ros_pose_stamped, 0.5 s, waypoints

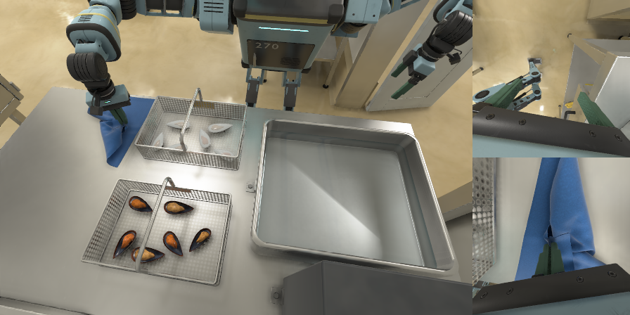R 537 -503 925, 0 0 -100, 46 -89 0, 2. L 265 419 955, -4 -21 -98, 98 -19 0, 110. Camera 987 -37 1514, -52 -9 -85, -15 99 -1
right_pose: {position: {x: 0.5370, y: -0.5027, z: 0.9253}, orientation: {x: -0.972, y: -0.234, z: -0.001, w: 0.001}}
right_gripper: {position: 0.0024}
left_pose: {position: {x: 0.2650, y: 0.4190, z: 0.9554}, orientation: {x: 0.766, y: 0.633, z: -0.082, w: 0.071}}
left_gripper: {position: 0.1100}

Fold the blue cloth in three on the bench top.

right_pose: {position: {x: 0.5402, y: -0.5076, z: 0.9442}, orientation: {x: -0.972, y: -0.234, z: -0.001, w: 0.001}}
right_gripper: {position: 0.0012}
